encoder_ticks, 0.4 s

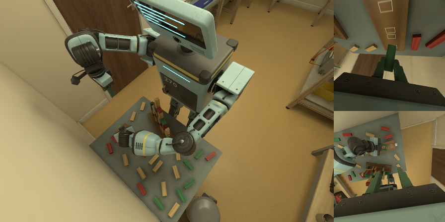R joints 121 37 -76 101 -67 112 -109, 396 -172 453, 0 0 -100, 0 -100 0, 44. L joints 87 2 -98 65 -63 51 119, 443 -150 111, -22 -61 -76, 94 -34 0, 24. Torso joints 506. Base. Camera 534 324 1009, -36 -34 -87, -65 76 -3
3426,2468,1182,3198,1284,3318,802,44,3034,2072,931,2791,1327,2633,3401,24,506,0,0,2048

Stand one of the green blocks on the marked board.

3426,2467,1182,3197,1284,3318,802,44,3041,2069,815,2889,1212,2320,3730,15,507,0,0,2048
